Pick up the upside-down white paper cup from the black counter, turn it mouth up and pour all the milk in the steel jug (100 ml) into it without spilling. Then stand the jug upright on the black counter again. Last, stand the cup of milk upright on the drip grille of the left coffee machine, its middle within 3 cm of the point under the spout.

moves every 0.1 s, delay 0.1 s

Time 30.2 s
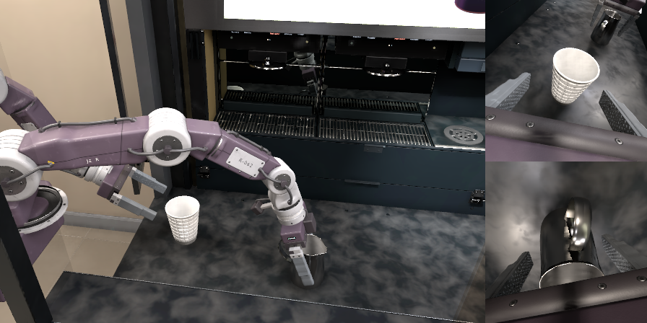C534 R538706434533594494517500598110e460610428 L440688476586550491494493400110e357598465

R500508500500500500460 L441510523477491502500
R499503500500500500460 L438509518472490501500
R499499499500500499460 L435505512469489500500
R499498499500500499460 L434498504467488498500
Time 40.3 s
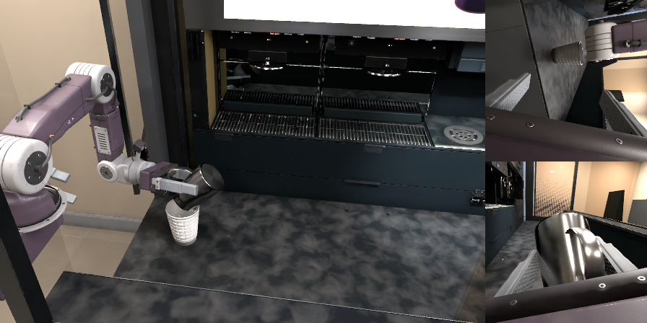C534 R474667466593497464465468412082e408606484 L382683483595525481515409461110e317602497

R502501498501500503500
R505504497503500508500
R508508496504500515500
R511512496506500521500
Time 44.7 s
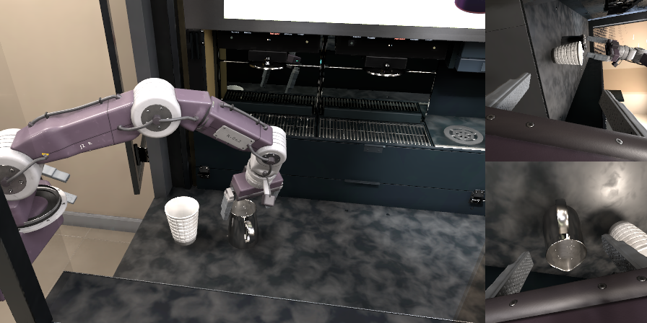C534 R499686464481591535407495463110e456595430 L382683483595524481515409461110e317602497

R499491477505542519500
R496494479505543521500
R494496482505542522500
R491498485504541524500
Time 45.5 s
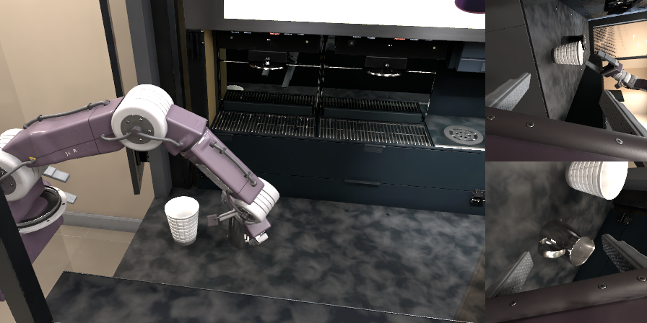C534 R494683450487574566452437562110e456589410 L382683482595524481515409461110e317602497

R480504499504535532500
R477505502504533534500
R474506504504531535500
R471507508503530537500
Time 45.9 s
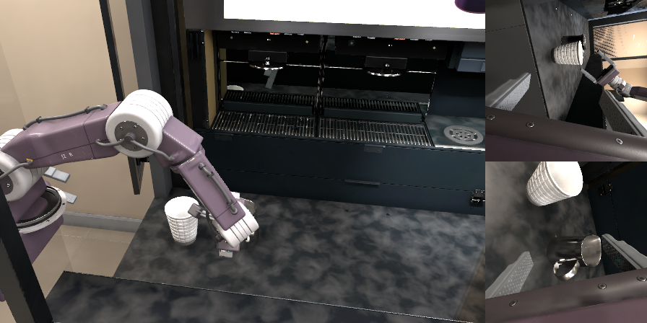C534 R486685450490565575521427566110e455589405 L382683482595525481515409461110e317602497

R468507510503529538500
R465507512502527539500
R464506514502524540500
R464505515501521538500
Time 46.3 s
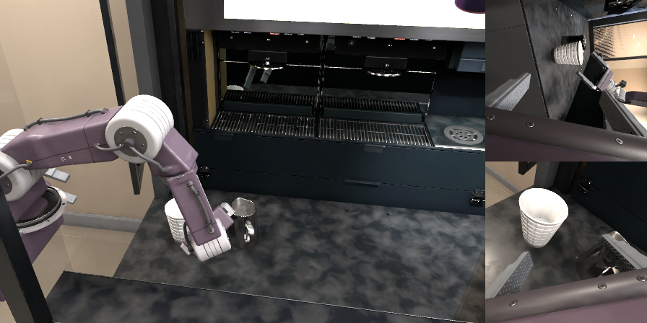C534 R473689454489557581579455542110e455591403 L382683482595525481515409461110e317602497

R466504514500518535500
R473503510500513526500
R482501507500507516500
R491500503500503508500
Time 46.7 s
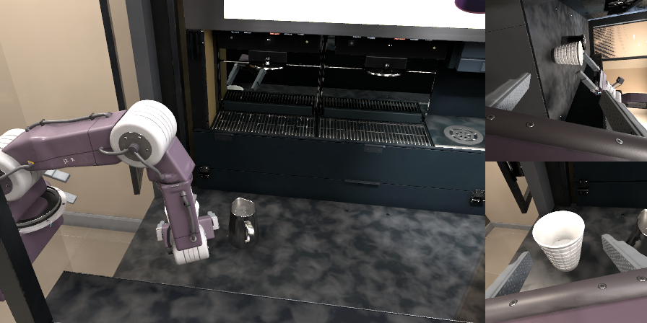C534 R460691459484551585598496520110e456594404 L382683482595525481515409461110e317602497

hold
hold
hold
hold
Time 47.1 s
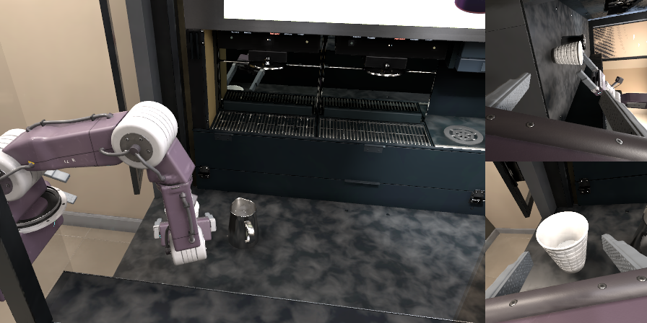C534 R459691460483550585598500519110e457594404 L382683482595525481515409461110e317602497

hold
hold
R499499500
hold
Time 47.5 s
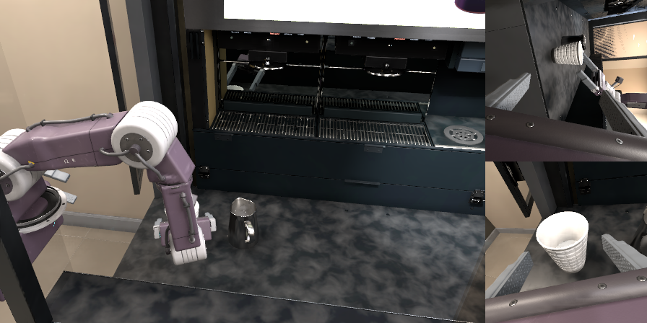C534 R459691460483550585598500519110e457594404 L382683482595525481515409461110e317602497

hold
R498502504
R497506508
R495512515
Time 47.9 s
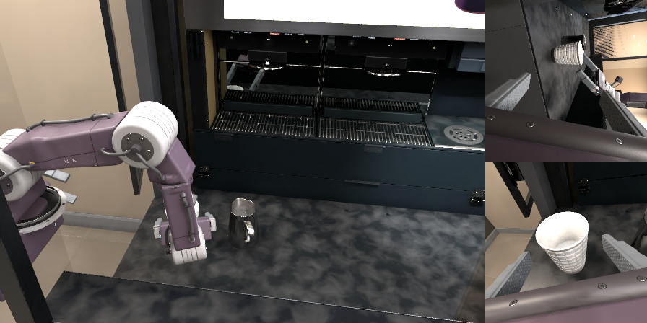C534 R459692461483550585598500519110e457595404 L382683482595525481515409461110e317602497

R494517521500500500490
R493518523
R493517523
R494514520
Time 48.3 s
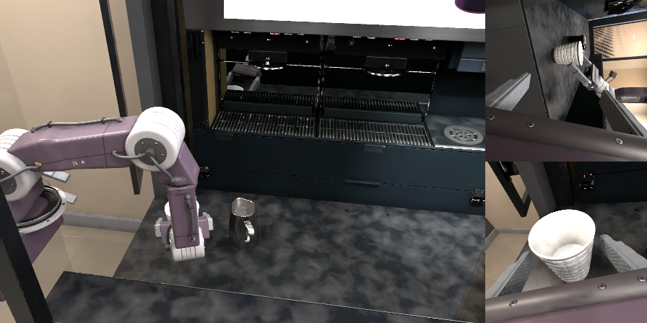C534 R456699469483550585598501520100e459601411 L382683482595525481516409461110e317602497

R495510516
R497506510
R498503505500501499469
R498501502
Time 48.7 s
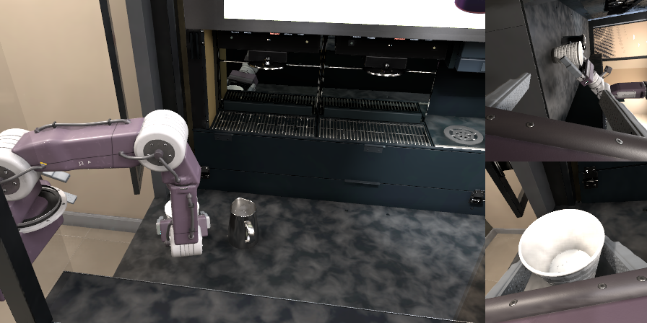C534 R455703476483550585598500519086e460605417 L382683483595525481515409461110e317602497

R498500501500500500500
hold
hold
hold
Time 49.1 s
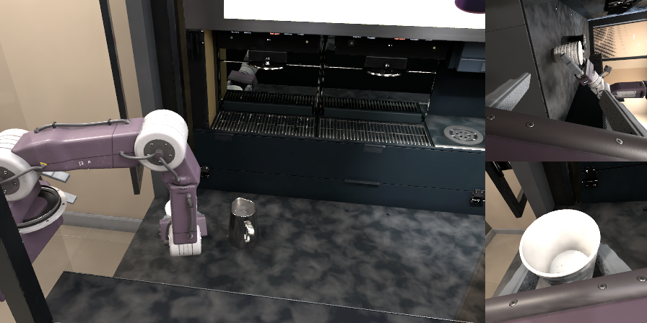C534 R455703476483550585598500519073e460605418 L382683482595525481515409461110e317602497

R499496500
R499491500
R500482500500501500500
R501474500500502500500
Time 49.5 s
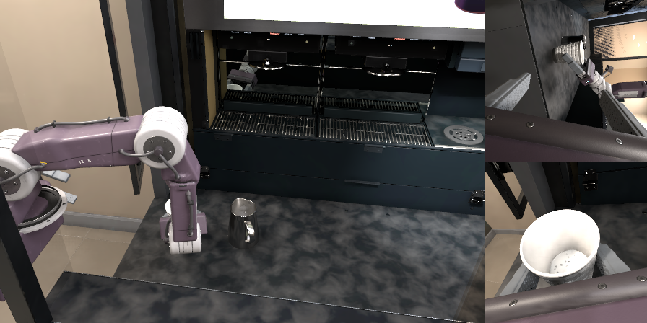C534 R455701476484550585598500519072e460604418 L382683482595525481515409461110e317602497

R505467502500503500497
R510464506501503500500
R519462511501504500500
R525461514500506500500
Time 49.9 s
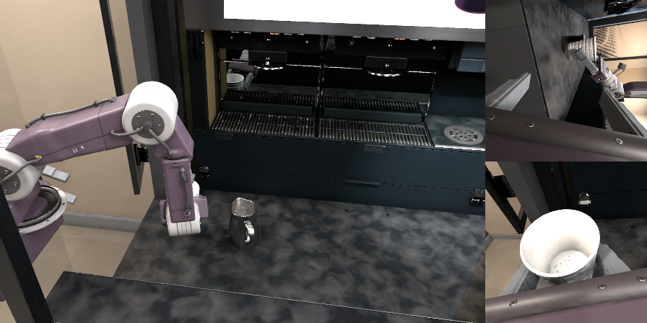C534 R458687478487550585599500514072e457592419 L382683482595524481515409461110e317602497

R529460516500507500500
R531460517501507500500
R531459518501507499500
R531459517501507499497
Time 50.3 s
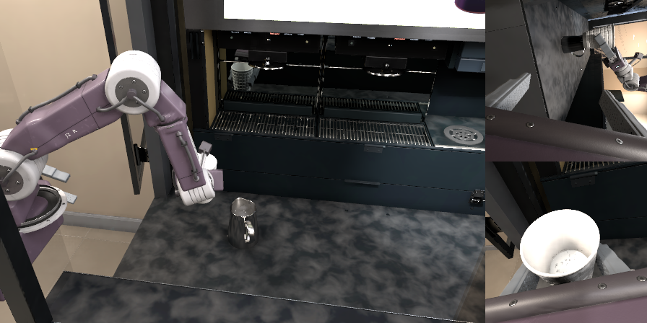C534 R471671485496551586600501505072e450579423 L382683483595524481515409461110e317602497

R532459517501508500500
R533461518501508500500
R535463519501508499500
R536466519501508499500
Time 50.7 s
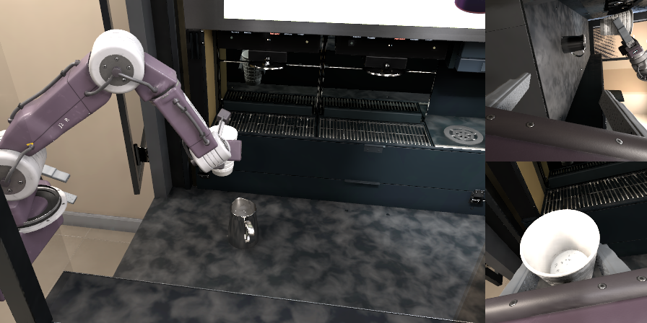C534 R485655494505551586600501494072e444571426 L382683482595524481515409461110e317602497

R535471519500509499500
R532475517500508499500
R524481513501506499500
R515488507501505500500
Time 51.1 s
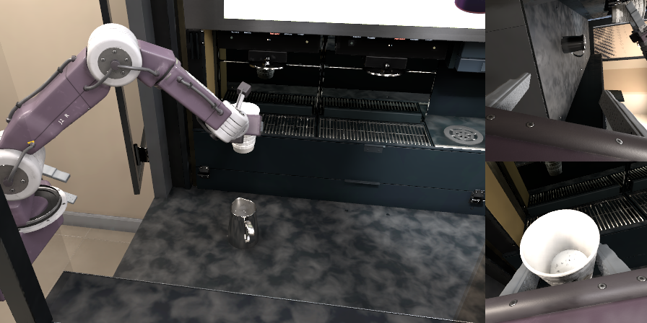C534 R500644502514551585599500483072e441569430 L382683483595525481515409461110e317602497

R507494503
hold
hold
hold
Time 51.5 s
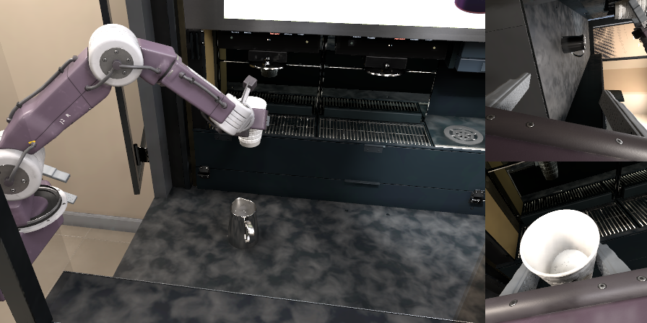C534 R503642504517550585598500480072e441570431 L382683483595525481515409461110e317602497

hold
hold
R498499498
hold
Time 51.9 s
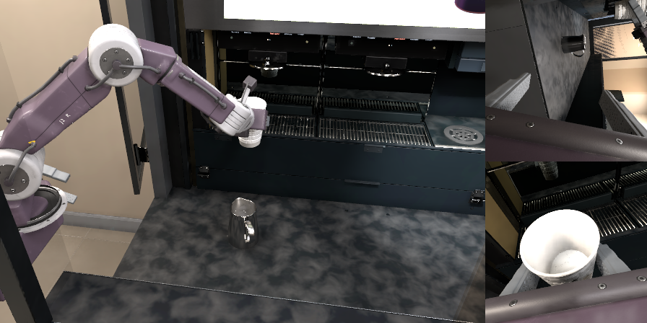C534 R503642504517550585598500480072e441570431 L382683483595525481515409461110e317602497

R498498498
hold
hold
hold
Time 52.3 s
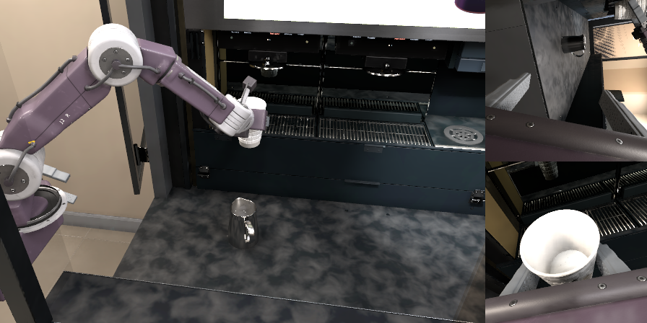C534 R503642503517550585598500480072e441570431 L382683483595525481515409461110e317602497

R500499504
R503499510
R506500520500501499500
R509501529
